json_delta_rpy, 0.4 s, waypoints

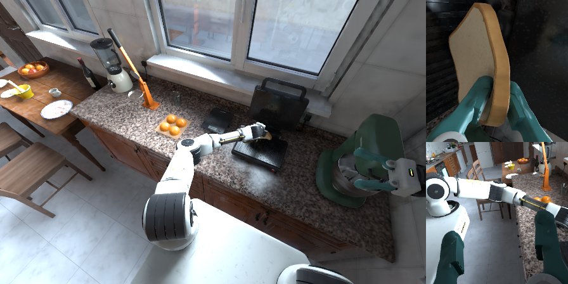R 347 -192 538, -6 99 -12, 99 7 10, 72. L 698 80 179, 77 -11 -62, 62 -9 78, 8. Camera 10 32 903, 54 27 -80, 45 -89 0

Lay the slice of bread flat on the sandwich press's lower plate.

{"right": {"position": {"x": -0.1, "y": -0.9, "z": -0.1}, "rotation": {"roll": 0.0, "pitch": -0.1, "yaw": 0.0}}, "left": {"position": {"x": 17.3, "y": -36.0, "z": -26.2}, "rotation": {"roll": 0.1, "pitch": 1.3, "yaw": -0.9}, "grip": 0.12}}
